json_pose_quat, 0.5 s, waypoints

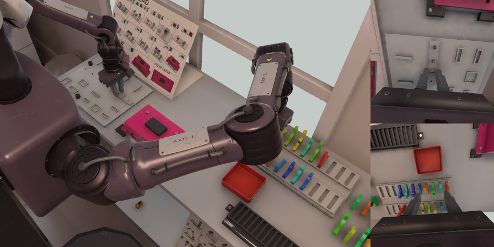R 570 -309 184, 0 0 -100, -1 100 0, 55. L 464 273 30, 0 0 -100, -100 0 0, 19. Base. Camera -73 -594 1038, 46 44 -77, 69 -73 0
{"right": {"position": [0.570, -0.309, 0.184], "rotation": [0.001, 0.007, -1.000, 0.002], "gripper": 0.055}, "left": {"position": [0.464, 0.273, 0.030], "rotation": [0.001, -0.708, 0.706, 0.001], "gripper": 0.019}, "base": [0.000, 0.000, 0.000]}

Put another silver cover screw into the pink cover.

{"right": {"position": [0.571, -0.309, 0.184]}, "left": {"position": [0.464, 0.273, 0.042], "gripper": 0.000}}
